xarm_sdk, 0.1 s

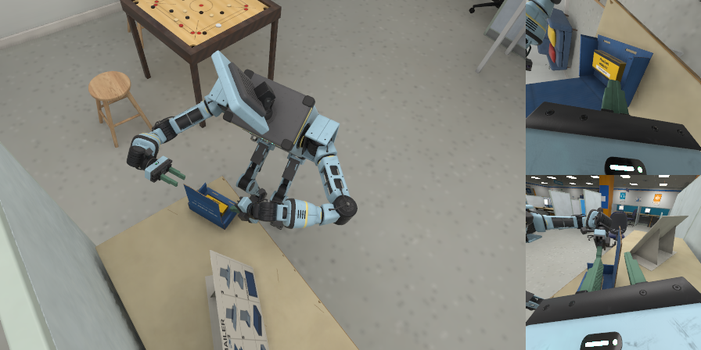R 588 -133 1058, -3 100 -5, 95 4 30, 39. L 524 80 926, 0 -76 -64, -1 64 -76, 0. Base. Camera 1089 498 2251, -49 -25 -83, -51 86 4
right.set_servo_cartesian([587.9, -133.1, 1058.4, 99.0, -72.2, 173.0])
right.set_gripper_position(299)
left.set_servo_cartesian([524.3, 79.6, 926.5, -130.1, -0.2, -179.7])
left.set_gripper_position(0)
base.move(0.0, 0.0, 0.0)

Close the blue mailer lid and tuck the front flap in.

right.set_servo_cartesian([593.4, -132.3, 1064.2, 98.5, -81.4, 172.5])
left.set_servo_cartesian([524.3, 79.6, 926.5, -130.2, -0.2, -179.7])
base.move(0.0, -0.1, 0.0)
